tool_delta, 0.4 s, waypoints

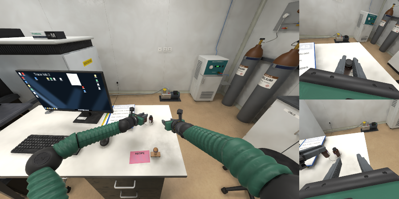R 124 519 489, -16 59 79, 98 0 20, 53. L -39 554 588, 43 43 79, 88 0 -48, 23. Base. Head 0 34. Camera 1026, 0 57 82, 100 0 0

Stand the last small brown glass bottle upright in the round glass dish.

R501499500500500500500 L498501504500500500494 B500500500
